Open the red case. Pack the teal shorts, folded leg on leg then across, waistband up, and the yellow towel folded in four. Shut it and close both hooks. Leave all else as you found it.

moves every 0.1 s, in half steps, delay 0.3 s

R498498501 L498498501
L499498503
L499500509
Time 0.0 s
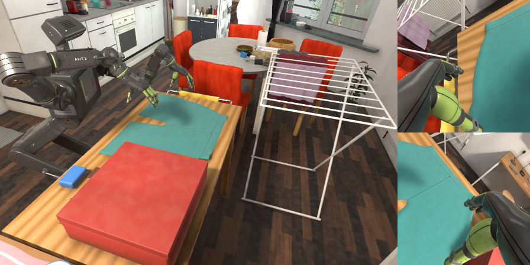C535 R443625479500600500600500501096t515488623i521606624m504606625r487607622l472604602e359572429 L477649573500600500400500498096t515512623i521394624m504394625r487393622l472396602e416655611

L499502517497500499500
L499504528494498500500
L498508539492498501500e488508533
L497510547492498501500e483510544
L496508558491498499500e478512549
L492508566491498499500e473514553
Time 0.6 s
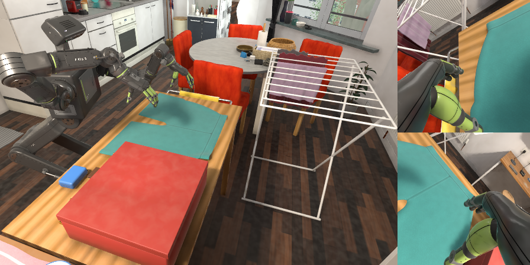C535 R443625479500600500600500501096t515488623i521606624m504606625r487607622l472604602e359572429 L477649576500600498400500498096t515512623i521394624m504394625r487393622l472396602e415656613

L491508575489496497500e467512561
L484506581489496497500e459512568
L480504587490496495500e452510573
L473498591489496493500e445506575
L468492595491494492500e437500578
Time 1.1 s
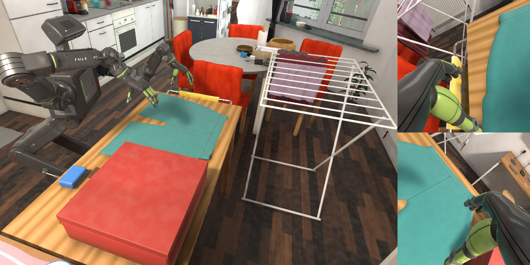C535 R443625479500600501600500501096t515488623i521606624m504606625r487607622l472604602e359572429 L476652589501600491400501496096t515512623i521394624m504394625r487393622l472396602e408659627

L459484593493496492500e433492577
L453476589494496489500e424486577
R498498501 L447468583496498489500e419476575
L441458576498498488500e414466572
L437450565502500487500e412454567
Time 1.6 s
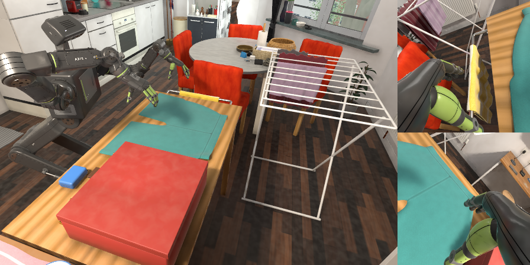C535 R443625480500600500600500501096t515488623i521606624m504606625r487607622l472604602e359572429 L468652615509598481401507491096t515512623i521394624m504394625r487393622l472396602e392660647

L435444551504502488500e414448558
L434438536507506489500e417440548
L435436519510506491500e417428542
L439436505512506492500e419418535
L446440495511502494500e424412525
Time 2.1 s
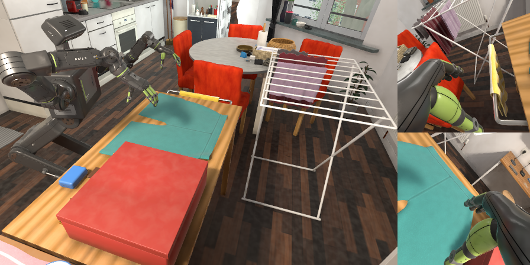C535 R442625480500600500600500501096t515488623i521606624m504606625r487607622l472604602e359572429 L453640634520596482402519491096t515512623i521394624m504394625r487393622l472396602e369650665

L456448489509494495500e433406514
Re500496500 L472454484509486495500e442402504
L486462475506482494500
L496468461506482494500e472398486
L502474449506486494500e486396477
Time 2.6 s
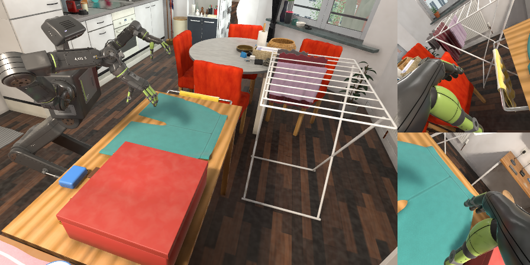C535 R442625480500600500600500501096t515488623i521606624m504606625r487607622l472604602e359572429 L438625636527596491404526495096t515512623i521394624m504394625r487393622l472396602e348628673

L508484436507494496500e501402472
L510494427506500498500e515412468
L510504421504502501500e522420465
L509512417504506501500e529428461
L504520417503508501500e532438462
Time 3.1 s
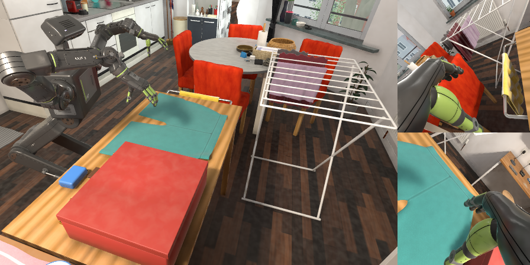C535 R442625480500600500600500501096t515488623i521606624m504606625r487607622l472604602e359572429 L437618625532595502407532485096t515512623i521394624m504394625r487393622l472396602e342600669

L502524422501510504500e534448463
L499528427499510504500e535458465
L495528434499510504500e532466469
L495526445497510505500e529474474
L494524456497508505500e525480479
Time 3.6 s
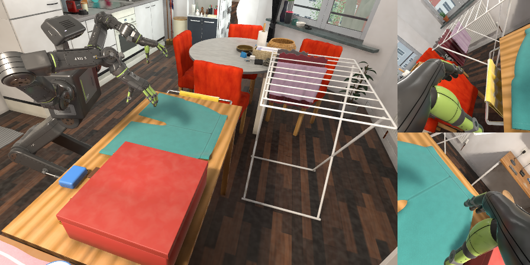C535 R442625480500600500600500500096t515488623i521606624m504606625r487607622l472604602e359572429 L438621606531595504406532490096t515512623i521394624m504394625r487393622l472396602e350581658

L493520466499506504500e520486483
L494512477
L498504488499502503500
L499502496
L500500500
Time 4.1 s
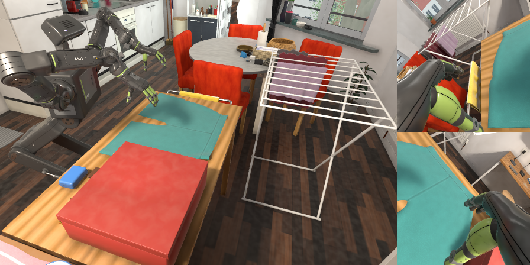C535 R442625480500600500600500501096t515488623i521606624m504606625r487607622l472604602e359572429 L437629590527596501404527498096t515512623i521394624m504394625r487393622l472396602e358574651

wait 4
L501498502
hold
hold
L500498500
B500497499
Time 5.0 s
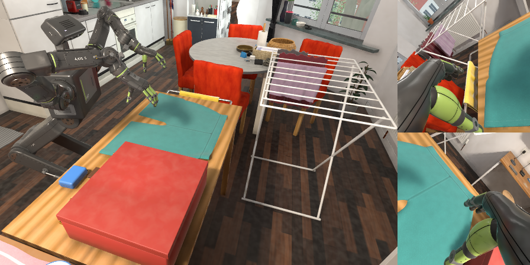C535 R442625480500600500600500501096t515488623i521606624m504606625r487607622l472604602e359572429 L437630588526597500403526499096t515512623i521394624m504394625r487393622l472396602e359573650

B498491496
B497482493
B495473490
B493465487
B492457484
B491451482
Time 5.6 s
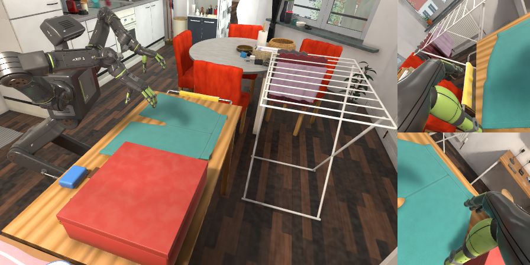C535 R441625476500600500600500499096t515488623i521606624m504606625r487607622l472604602e357572425 L437630584526597500403526500096t515512623i521394624m504394625r487393622l472396602e359573646

B490445480
B488441477
B487437476
B487434475
B487432475
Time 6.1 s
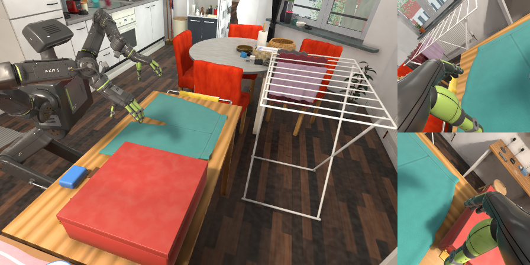C535 R433625445500600500600500493096t515488623i521606624m504606625r487607622l472604602e346572400 L435630553525597498403525506096t515512623i521394624m504394625r487393622l472396602e361573620

B487432474
B487433474
B487435475
B488438477
B489442478
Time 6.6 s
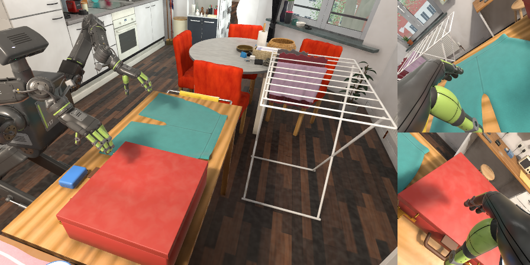C535 R416625400500600500599500484096t515488623i521606624m504606625r487607622l472604602e325572364 L428630508525597496404526515096t515512623i521394624m504394625r487393622l472396602e361573582

B490447480
B491452482
B492460485
B494468487
B495476491
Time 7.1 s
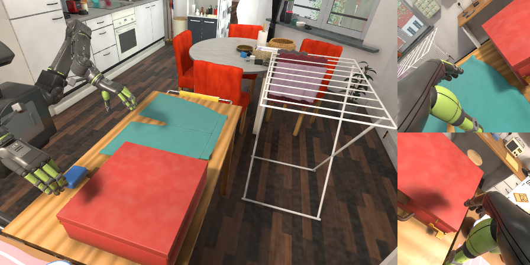C535 R397625361500600501597500476096t515488623i521606624m504606625r487607622l472604602e304572333 L418630467525597494406526523096t515512623i521394624m504394625r487393622l472396602e358573547

B497484494
B499492497
hold
hold
hold
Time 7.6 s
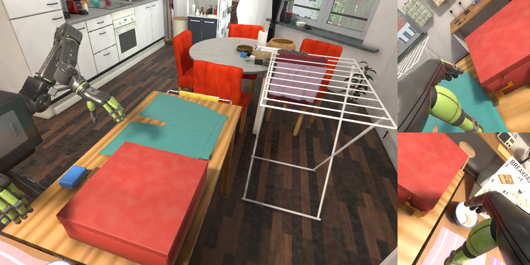C535 R386625342500600501596500471096t515488623i521606624m504606625r487607622l472604602e292572319 L412630448525597493407526527096t515512623i521394624m504394625r487393622l472396602e355573530

hold
hold
hold
L500496500
R501500502e502494499 L501492502e500494500
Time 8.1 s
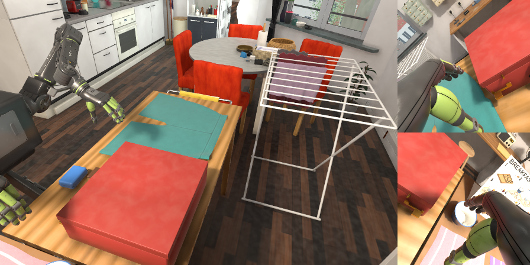C535 R386625342500600500596500471096t515488623i521606624m504606625r487607622l472604602e291572318 L412630447525597493407526527096t515512623i521394624m504394625r487393622l472396602e356573529

Re501490497 L501488502e500488500
Re503486497 L500484500e500484500
Re503484497 L500482500e502482499
Re503482497 L500478500e502478499
Re505478496 L500474500e500474500
